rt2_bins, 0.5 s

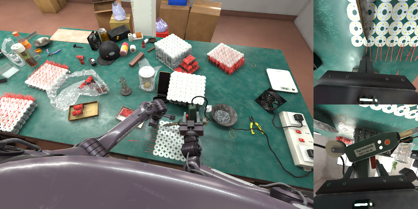R 505 -93 899, 97 3 -23, -9 96 -26, 54. L 470 111 768, 2 16 -99, -100 9 0, 0. Base. Head 12 58. Camera 123 14 1567, 52 11 -85, 21 -98 0

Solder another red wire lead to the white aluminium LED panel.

0 128 128 128 128 128 128 151 128 128 128 128 128 128 238 128 128 128 128 128
